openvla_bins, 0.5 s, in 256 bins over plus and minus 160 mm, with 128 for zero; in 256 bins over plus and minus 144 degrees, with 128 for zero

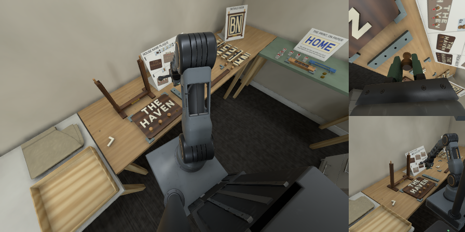R 7 -238 823, -5 14 99, -36 -93 12, 24. Base. Head -31 60. Camera 1497, 0 -50 -87

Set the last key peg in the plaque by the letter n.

136 207 82 129 123 96 1 128 128 128 128 128
